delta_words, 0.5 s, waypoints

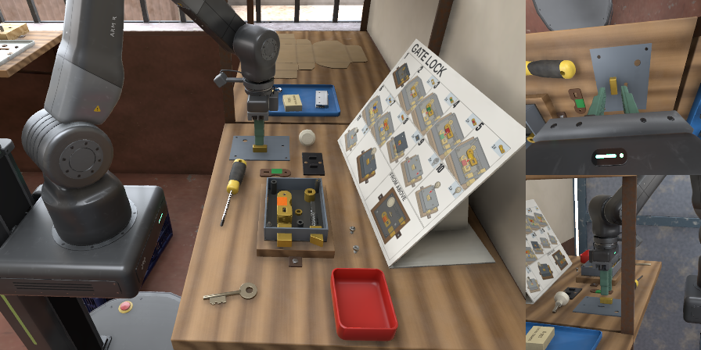R -14 489 814, 0 100 0, 4 0 100, 28. Camera 537, -1 60 80, 100 1 0

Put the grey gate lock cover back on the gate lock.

R down 29
